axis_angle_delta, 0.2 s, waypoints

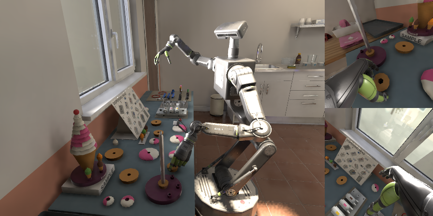R 472 -344 442, -1 18 -98, 100 10 1, 96, tips 15 -12 123, 21 106 124, 4 106 125, -13 107 122, -28 104 102. L 443 450 35, 40 -15 -90, -35 -94 0, 49, tips 15 -3 124, 15 -90 125, 6 -44 74, -10 -40 66, -21 -39 59. Base. Camera 474 1270 648, 1 -94 -35, -100 0 -4

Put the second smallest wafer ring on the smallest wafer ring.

right position: 0.0 0.0 0.0; thumb: 0.0 0.0 0.0; index: 0.0 0.0 0.0; middle: 0.0 0.0 0.0; ring: 0.0 0.0 0.0; little: 0.0 0.0 0.0
left position: 0.0 0.0 -0.9; rotation: 0.55 -0.81 0.18 0.1; gripper: 4.9; thumb: 0.1 0.0 0.0; index: 0.0 0.0 0.0; middle: 0.0 0.0 -0.1; ring: 0.0 0.0 0.0; little: 0.0 0.0 0.0
base: 0.0 0.0 0.0
